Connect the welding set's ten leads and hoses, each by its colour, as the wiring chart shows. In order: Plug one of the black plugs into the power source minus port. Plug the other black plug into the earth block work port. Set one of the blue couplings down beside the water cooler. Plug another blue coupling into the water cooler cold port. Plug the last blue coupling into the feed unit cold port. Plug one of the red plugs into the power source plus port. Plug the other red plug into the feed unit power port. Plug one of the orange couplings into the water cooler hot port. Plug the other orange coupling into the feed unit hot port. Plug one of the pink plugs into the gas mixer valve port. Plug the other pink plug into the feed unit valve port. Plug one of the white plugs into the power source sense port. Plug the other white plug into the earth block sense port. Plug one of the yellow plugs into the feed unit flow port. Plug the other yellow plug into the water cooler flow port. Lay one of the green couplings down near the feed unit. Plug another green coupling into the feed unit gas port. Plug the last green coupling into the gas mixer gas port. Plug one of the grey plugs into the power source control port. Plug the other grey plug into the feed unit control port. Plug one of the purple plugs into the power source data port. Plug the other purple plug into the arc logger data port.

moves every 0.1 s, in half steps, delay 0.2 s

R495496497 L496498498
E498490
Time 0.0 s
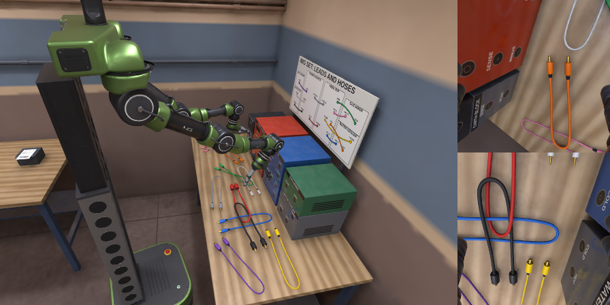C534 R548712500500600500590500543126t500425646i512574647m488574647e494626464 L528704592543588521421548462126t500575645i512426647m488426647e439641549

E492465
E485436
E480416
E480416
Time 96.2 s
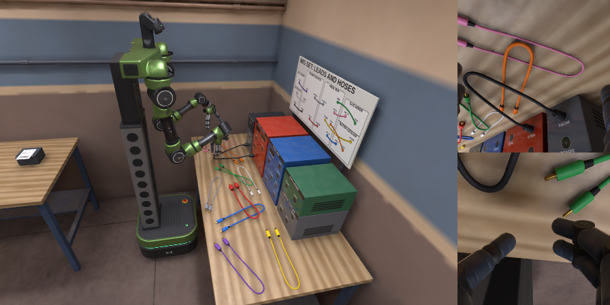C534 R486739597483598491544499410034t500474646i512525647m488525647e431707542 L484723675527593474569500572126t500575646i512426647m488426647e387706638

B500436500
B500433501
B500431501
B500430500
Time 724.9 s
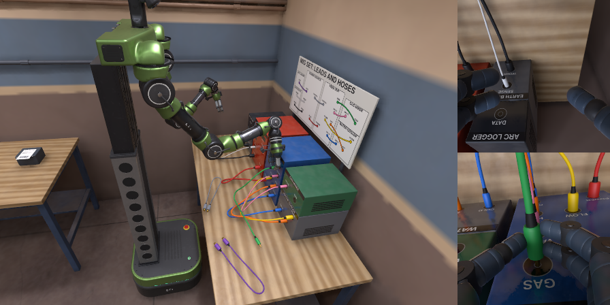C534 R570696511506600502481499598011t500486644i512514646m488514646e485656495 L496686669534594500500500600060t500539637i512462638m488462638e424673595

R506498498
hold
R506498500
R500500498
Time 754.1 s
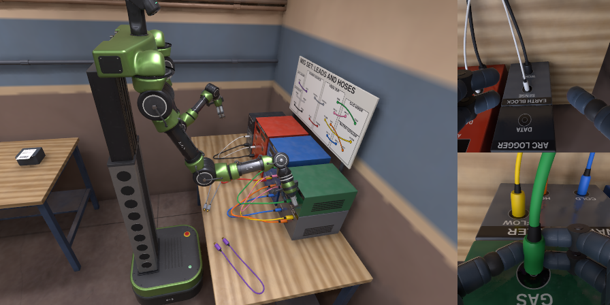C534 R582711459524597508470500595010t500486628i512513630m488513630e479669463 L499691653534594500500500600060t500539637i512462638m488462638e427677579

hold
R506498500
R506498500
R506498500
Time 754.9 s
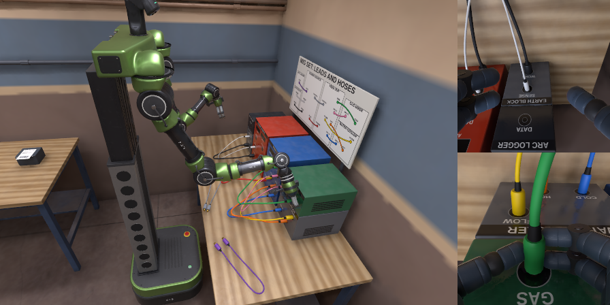C534 R583711459524597508470500595010t500486629i512513630m488513630e480669463 L499691653535594500500500600060t500539637i512462638m488462638e427677579

R498498498t500502499i500498499m500498499
R496496498498506504500t500499500i500501500m500501500
R496496498498512508500t500498500i500502500m500502500
R494494498496516510500t500497500i500503500m500503500
R494494498496516512500t500495500i500504500m500504500
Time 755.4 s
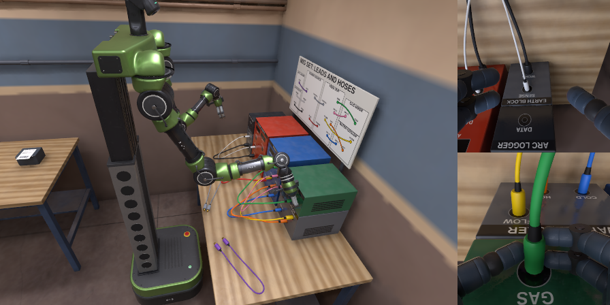C534 R583711459522597507472500596013t500485629i512515631m488515630e480668463 L499691653534594500500500600060t500539637i512462638m488462638e427677579

R494496498498512508500t500495500i500505499m500505500
Ri500503500
Rm500502500
R496498498500502502500
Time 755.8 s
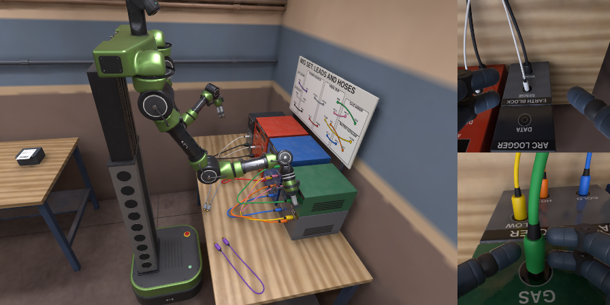C534 R582710459518598504479500598023t500480629i512520630m488520630e483667464 L499691653534594500500500600060t500539637i512462638m488462638e427677579

hold
Rt500504500i500495500m500495500
hold
Rt500504501i500495500
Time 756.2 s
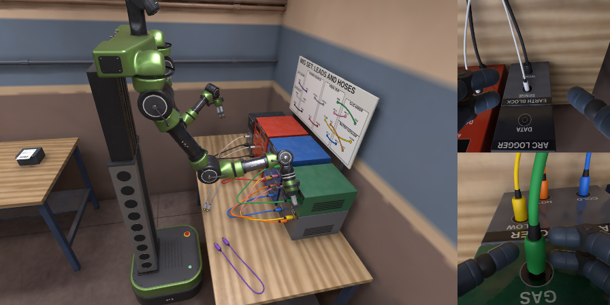C534 R582710459517598504480500598023t500480629i512520631m488520630e483666464 L499691653534594500500500600060t500539637i512462638m488462638e427677579

Rt500504501i500495500m500495500
Rt500504501i500501500m500500501
Rt500505500i500501500m500501500
Rt500503498i500497499m500497499
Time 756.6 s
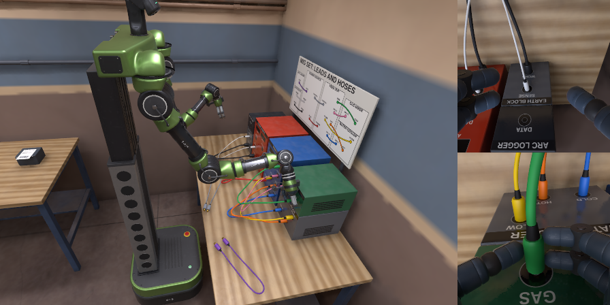C534 R582710459517598504480500598014t500484630i512515631m488515631e483666464 L499691653534594500500500600060t500539637i512462638m488462638e427677579

Rt500509493i500490495m500491495
Rt500514489i500485492m500486493
Rt500515489i500485492m500486492
Rm500486493
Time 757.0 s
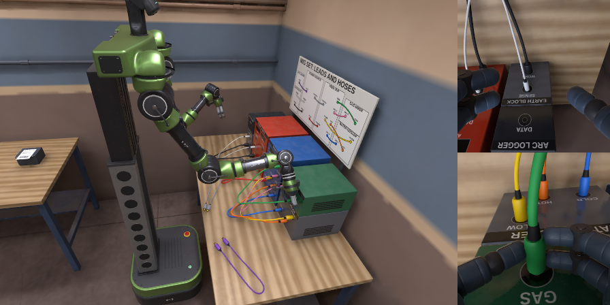C534 R582710459517598504480500598011t500487628i512515630m488515630e483666464 L499691653534594500500500600060t500539637i512462638m488462638e427677579

hold
Rt500513491
hold
hold
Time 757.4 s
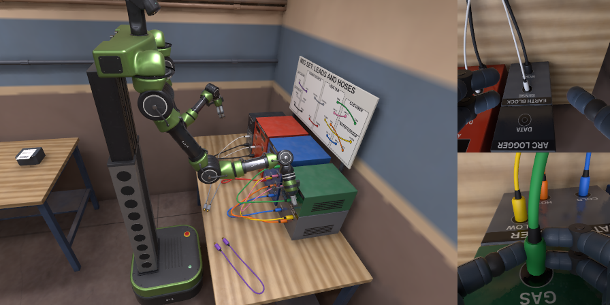C534 R582710459517598504480500598010t500487627i512514630m488514630e483666464 L499691653534594500500500600060t500539637i512462638m488462638e427677579

R500498498500498500500
hold
R502498498500496500500
R504498498500496500500
R504498500500494498500
R506496500500494498500
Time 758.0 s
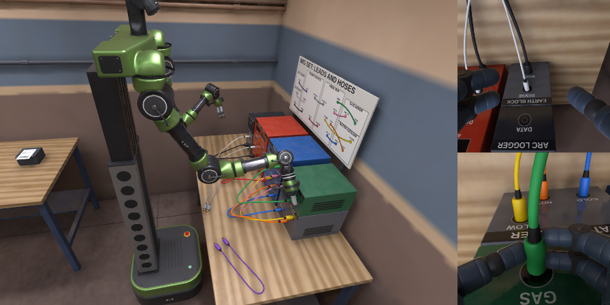C534 R582710459517598504478500598010t500487627i512514630m488514630e484666464 L499691653535594500500500600060t500539637i512462638m488462638e427677579

hold
R506498500
R508498500
R508496502t500513493
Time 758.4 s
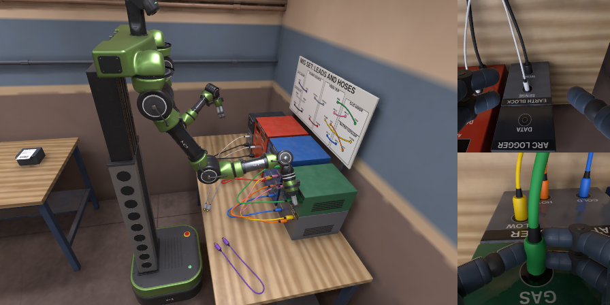C534 R582710459517598504476500597010t500487627i512514630m488514630e483667464 L499691653535594500500500600060t500539637i512462638m488462638e427677579

R510496502
R510496502
R510496502
R512496502
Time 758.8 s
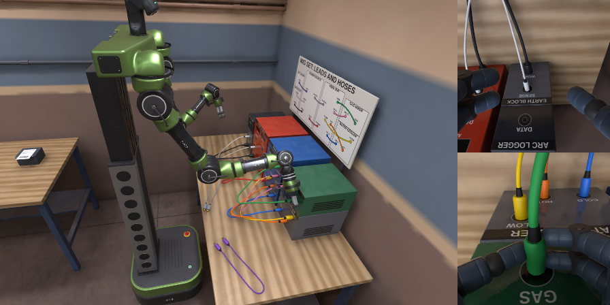C534 R583711459517598504476500597010t500487628i512514630m488514630e484666464 L499691653535594500500500600060t500539637i512462638m488462638e427677579

hold
R514496501
R514496503m500486492
R516496503
hold
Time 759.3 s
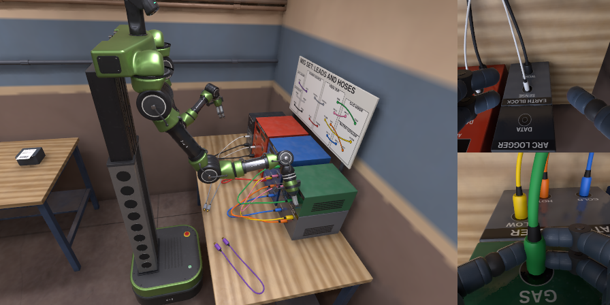C534 R583711459518598504475500597010t500487628i512514630m488514630e484666464 L499691653535594500500500600060t500539637i512462638m488462638e427677579

R512496502
hold
hold
hold
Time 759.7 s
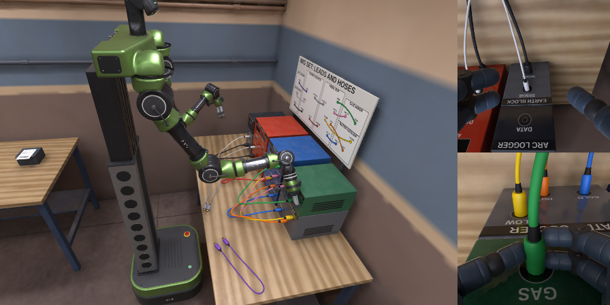C534 R584711459518598504476500597010t500487628i512514630m488514630e485666464 L499691653535594500500500600060t500539637i512462638m488462638e427677579

R512496502
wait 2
Rt500514490m500487494
R510496502
R508494500
R506494500
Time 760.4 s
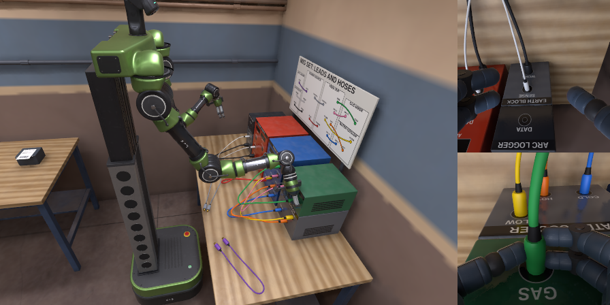C534 R584711459518598504476500597009t500488627i512514630m488514630e485665464 L499691653535594500500500600060t500539637i512462638m488462638e427677579

R504496500
R502496500
R500496500
R498496500
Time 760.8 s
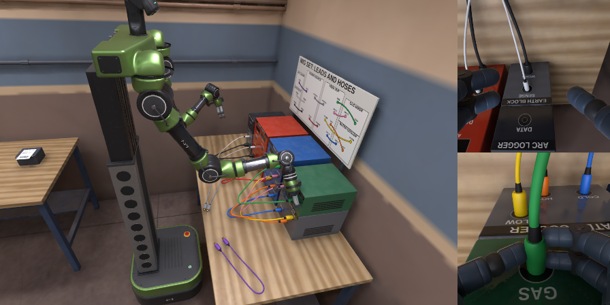C534 R584711459518598504476500597009t500488627i512514630m488514630e485666464 L499691653535594500500500600060t500539637i512462638m488462638e427677579

R496496500
R494496500
R492496500
hold
